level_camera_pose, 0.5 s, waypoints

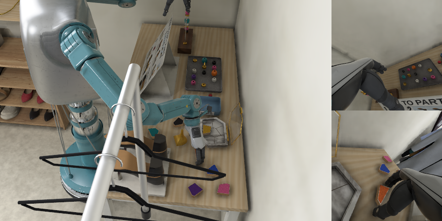R 132 1046 766, 0 100 0, 18 0 -98, 72, tips 15 3 124, 21 90 126, 4 91 125. L 52 719 1347, 0 100 0, -95 0 -33, 96, tips 15 12 123, 21 -106 124, 4 -106 125. Base. Camera 1064, 0 72 70, 100 0 0
R533761441500600500518500402072t500500500i500500500m500500500 L513680587500600500405500467096t500500500i500500500m500500500 B500500500

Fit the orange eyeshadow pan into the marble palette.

R533761442500600500518500402048t500513500i500488500m500487500
